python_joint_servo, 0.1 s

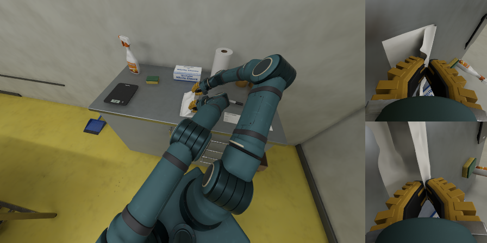R joints 57 41 24 85 27 43 -21, 587 -466 60, 56 50 -66, 44 50 75, 0. L joints -69 89 -13 46 -47 74 35, 471 -363 58, 67 36 -65, 45 50 74, 0. Torso joints 118. Camera 72 -40 606, 50 -32 -80, -54 -84 0
right.servo_j([0.992, 0.709, 0.414, 1.478, 0.468, 0.751, -0.374])
right.gripper.move(0.000)
left.servo_j([-1.203, 1.554, -0.228, 0.807, -0.812, 1.291, 0.606])
left.gripper.move(0.000)
torso.move(0.118)

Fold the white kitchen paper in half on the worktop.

right.gripper.move(0.001)
